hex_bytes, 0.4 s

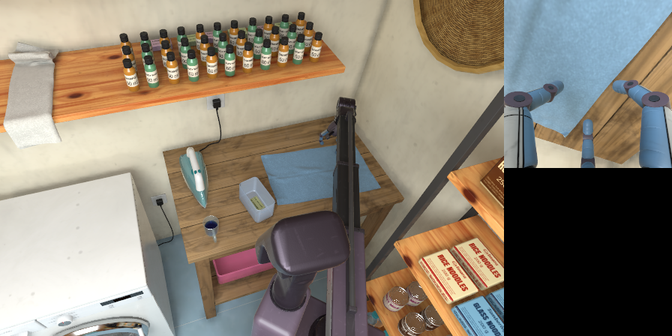R 451 1204 1159, -1 100 -1, -30 1 96, 83, tips 0 -49 146, 43 25 146, -43 25 146. Camera 1250, 3 77 64, 100 -4 0

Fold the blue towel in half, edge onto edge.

45E7757F080E81464F6A9800800800800800800800800800
